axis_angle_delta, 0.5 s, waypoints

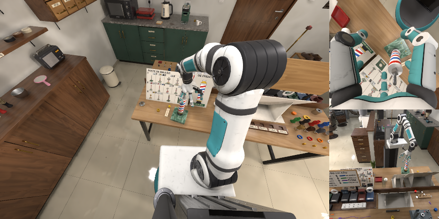R 515 16 274, -11 -33 -94, 28 90 -34, 122, tips 0 -69 147, 66 -21 147, 41 56 146, -40 56 146, -66 -21 147. Base. Camera 13 190 888, 54 2 -84, 3 -100 0

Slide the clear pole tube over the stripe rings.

position: 0.0 -6.1 2.8; rotation: 0.25 -0.12 -0.96 4.1; gripper: 11.7; thumb: 0.0 0.4 0.0; index: -0.2 0.0 0.0; middle: -0.1 -0.2 0.0; ring: 0.1 -0.2 0.0; little: 0.1 0.0 0.0
base: 0.0 0.0 0.0
